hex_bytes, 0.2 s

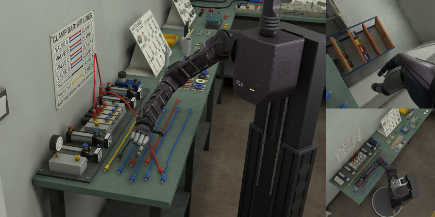R -59 819 1288, -31 64 -71, 16 -70 -70, 10, tips 13 23 105, 13 56 105, 6 37 63, -8 34 56, -18 33 50. Base. Camera 924, 1 45 89, 100 -3 0

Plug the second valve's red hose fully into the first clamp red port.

88D7E08337AA852526DDC800800800800800800800800800800800800800800800800800800
